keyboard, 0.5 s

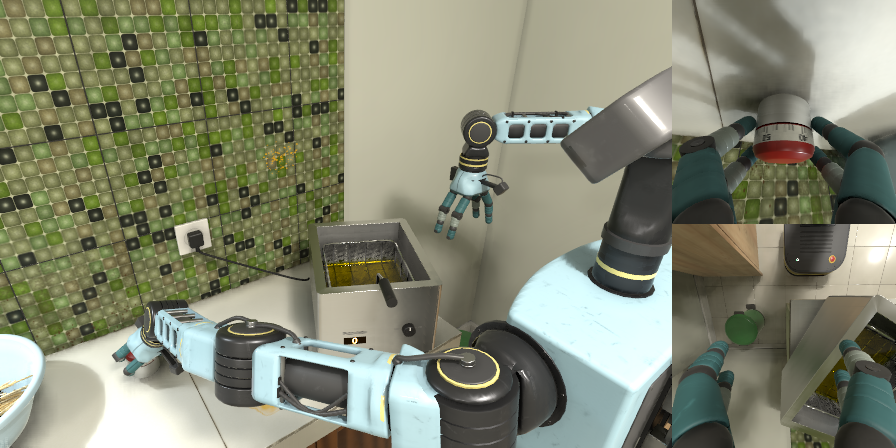R 294 450 872, 0 100 0, -82 0 -57, 112, tips 19 -66 131, 19 66 131, -19 66 131, -19 -66 131. L -433 682 698, -53 77 37, -57 0 -82, 56, tips 19 36 131, 19 -37 131, -19 -34 132, -19 34 131. Camera 726, 0 46 89, 100 1 0

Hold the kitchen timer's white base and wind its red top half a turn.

R> thumb 0 3 0 index 0 -3 0 middle 0 -3 0 ring 0 3 0 L> d1 r1 x21 thumb 0 -25 -7 index 0 38 -12 middle 0 37 -13 ring 0 -37 -14
